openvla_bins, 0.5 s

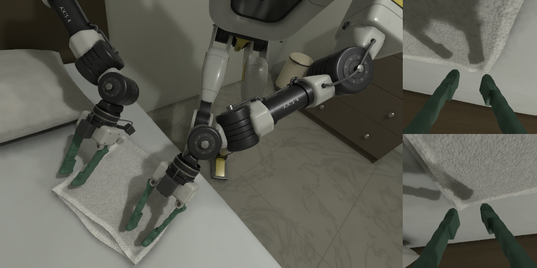R -329 104 521, -52 85 10, 80 52 -30, 35. L -137 221 463, -57 82 5, 79 56 -27, 34. Camera 562, 20 -68 -71

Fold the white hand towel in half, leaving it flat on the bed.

148 90 116 128 128 128 154 147 90 116 128 128 128 153
